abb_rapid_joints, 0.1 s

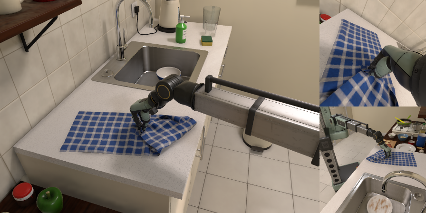R joints 64 87 138 139 3 -49 -5, 419 -696 936, 1 -1 -100, 50 -86 1, 0, tips 13 36 125, 22 48 125, 6 51 125, -13 48 122. Torso joints 669. Camera 680 -18 1564, -36 -72 -60, -89 45 0
MoveAbsJ [63.7,86.5,137.6,138.8,3.2,-48.9,-5.1], vmax, fine, tool0;
g_MoveTo 0.0;
Set_thumb [13.2,35.8,125.0];
Set_index [21.7,48.4,125.1];
Set_middle [5.8,51.5,125.1];
Set_ring [-12.9,47.8,122.0];
Set_torso [668.8];

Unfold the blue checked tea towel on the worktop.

MoveAbsJ [65.6,88.4,128.8,130.0,4.7,-50.9,-7.5], vmax, fine, tool0;
Set_thumb [19.8,74.8,105.8];
Set_index [18.1,28.1,115.2];
Set_middle [4.9,41.3,119.5];
Set_ring [-12.5,47.4,121.2];
